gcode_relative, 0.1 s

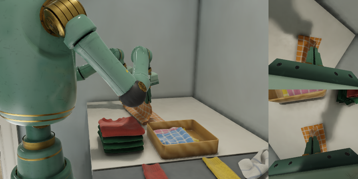R 449 -159 911, 20 1 -98, -94 27 -19, 3. L 507 64 905, 41 -6 -91, 88 -24 41, 3. Base. Camera -234 -983 1222, 58 78 -24, 81 -59 1

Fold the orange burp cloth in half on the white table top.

T1 G91 G1 X-9.3 Y2.5 Z5.5 A0.4 B1.3 C0.0 S4.7
T2 G91 G1 X-8.6 Y2.6 Z4.8 A0.6 B0.4 C0.0 S4.2
